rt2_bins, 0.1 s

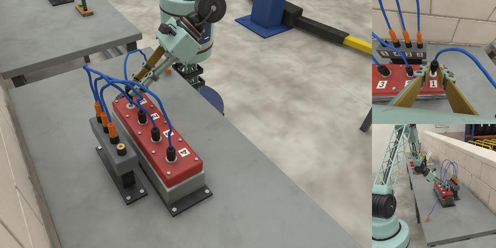R 572 -564 196, -10 -76 -64, -99 14 0, 24. Camera 1327 -846 798, -61 38 -70, 53 85 0

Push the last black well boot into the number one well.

0 128 128 124 128 128 128 255
